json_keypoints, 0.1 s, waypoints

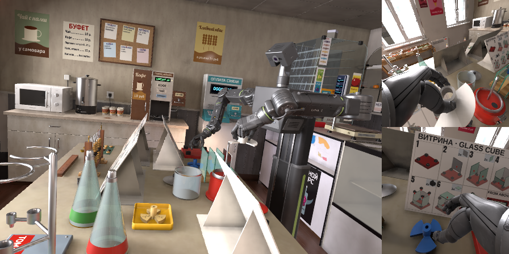R 365 -323 105, 25 43 -87, 87 -49 0, 47, tips 13 9 104, 20 69 105, 5 69 105, -8 34 56, -18 33 50. L 501 323 332, -21 -45 -87, -91 42 0, 31, tips 12 -16 104, 20 -59 106, 5 -60 105, -8 -36 47, -19 -35 43. Base. Camera 1070 1095 508, -41 -90 -17, -91 40 11
{"right": {"points": [335.5, -375.1, 208.7, 336.1, -306.4, 104.8, 394.4, -339.5, 104.8], "thumb": [12.5, 9.5, 104.4], "index": [20.1, 69.0, 105.1], "middle": [5.4, 69.3, 105.2], "ring": [-8.3, 34.1, 55.6], "little": [-18.0, 32.6, 50.4]}, "left": {"points": [527.1, 377.5, 435.6, 478.3, 333.8, 331.9, 524.6, 312.4, 331.6], "thumb": [12.1, -15.8, 104.4], "index": [20.3, -58.8, 105.6], "middle": [4.9, -60.0, 105.2], "ring": [-8.4, -35.7, 47.2], "little": [-18.6, -35.4, 42.7]}, "base": [0.0, 0.0, 0.000]}

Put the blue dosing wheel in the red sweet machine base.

{"right": {"points": [338.1, -368.6, 194.1, 337.8, -300.1, 90.0, 396.3, -333.4, 89.6], "thumb": [12.6, 9.2, 104.5], "index": [20.1, 69.1, 105.1], "middle": [5.3, 69.9, 105.3], "little": [-17.8, 32.5, 50.4]}, "left": {"points": [527.1, 378.0, 435.4, 485.7, 331.1, 331.5, 517.9, 315.9, 331.6], "thumb": [13.0, -31.0, 101.4], "index": [18.5, -52.5, 104.1], "middle": [5.5, -51.8, 102.5], "ring": [-8.4, -35.9, 47.1], "little": [-18.0, -34.4, 43.6]}, "base": [0.1, 0.1, 0.000]}
